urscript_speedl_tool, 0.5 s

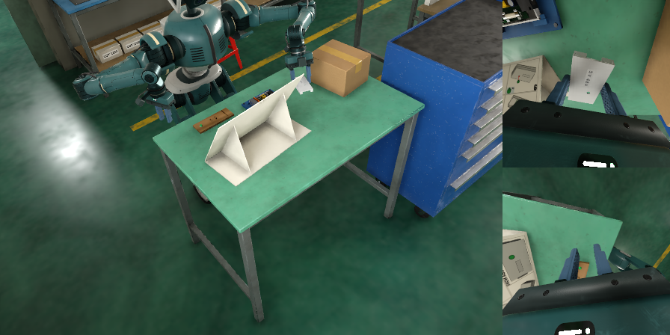R -436 1000 1273, 0 100 0, -88 0 47, 28. L 124 1033 1496, 9 95 -30, 96 0 27, 57. Base. Camera 1943, -7 72 69, 100 9 0

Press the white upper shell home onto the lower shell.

speedl(in_tool([0.000, 0.000, 0.000, 0.00, 0.00, 0.00]), a=5) # right
rq_move(190) # right
speedl(in_tool([0.074, -0.069, -0.023, 0.19, 0.00, 0.60]), a=5) # left
rq_move(141) # left
set_base([0.000, 0.000, 0.000])
